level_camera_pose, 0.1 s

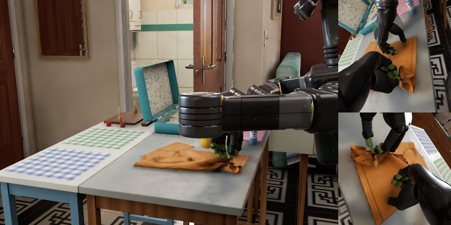R 208 439 1286, -1 100 0, -96 -1 -29, 31, tips 15 24 124, 21 69 125, 4 70 125, -13 71 122, -28 73 109. L 188 406 1166, 0 100 0, 15 0 -99, 2, tips 16 -42 122, 21 -58 124, 4 -59 124, -13 -61 122, -28 -63 109. Base. Camera 460, 0 22 98, 100 2 0
R552610571499600500404499471031t500500500i500500500m500500500r500500500l500500500 L547602542500600500515500401002t500500500i500500500m500500500r500500500l500500500 B500500500

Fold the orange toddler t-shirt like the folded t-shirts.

L547601542500600500515500401000t500503501i500499501m500500501r500499500l500499500
